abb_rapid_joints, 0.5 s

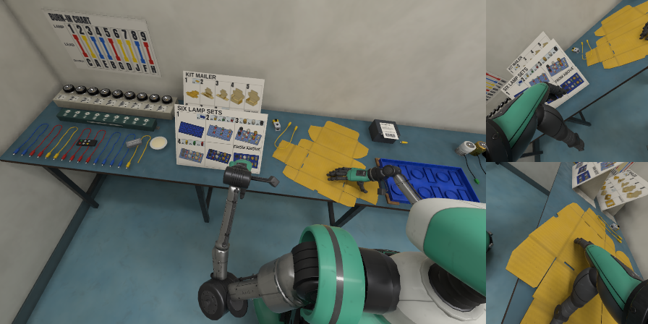R joints 37 22 -36 71 64 -66 -56, 527 -101 794, 1 -1 -100, 30 95 -1, 96, tips 14 -37 105, 26 139 101, -1 149 105, -17 140 102, -37 121 87. L joints -17 39 45 137 57 -95 5, 335 402 1038, 0 0 -100, -100 0 0, 96, tips 15 12 123, 21 -106 124, 4 -106 125, -13 -107 122, -28 -104 102. Torso joints 314. Base. Camera -78 386 1746, 58 4 -82, 13 -99 5
T_ROB_R: MoveAbsJ [36.8,22.1,-36.0,70.6,64.5,-66.3,-56.5], vmax, fine, tool0;
T_ROB_R: g_MoveTo 96.0;
T_ROB_R: Set_thumb [14.1,-37.3,105.2];
T_ROB_R: Set_index [25.6,139.3,101.3];
T_ROB_R: Set_middle [-0.7,149.3,104.7];
T_ROB_R: Set_ring [-17.1,140.5,102.0];
T_ROB_R: Set_little [-36.8,120.9,87.4];
T_ROB_L: MoveAbsJ [-16.6,39.1,45.3,137.4,57.2,-94.5,5.2], vmax, fine, tool0;
T_ROB_L: g_MoveTo 96.0;
T_ROB_L: Set_thumb [15.0,12.0,123.1];
T_ROB_L: Set_index [21.1,-105.7,124.2];
T_ROB_L: Set_middle [4.0,-106.2,125.3];
T_ROB_L: Set_ring [-12.6,-106.9,121.5];
T_ROB_L: Set_little [-28.1,-104.4,102.2];
Set_torso [313.5];
Set_base [0.0,0.0,0.0];

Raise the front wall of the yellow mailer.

T_ROB_R: MoveAbsJ [34.9,23.3,-36.6,72.9,65.8,-68.2,-58.7], vmax, fine, tool0;
T_ROB_R: Set_thumb [15.3,-36.7,106.4];
T_ROB_R: Set_index [25.9,139.3,101.2];
T_ROB_R: Set_middle [3.6,141.8,111.6];
T_ROB_R: Set_ring [-16.6,140.8,101.3];
T_ROB_L: MoveAbsJ [-16.4,39.3,45.2,137.4,57.2,-94.6,5.4], vmax, fine, tool0;
Set_base [-0.1,0.0,0.0];
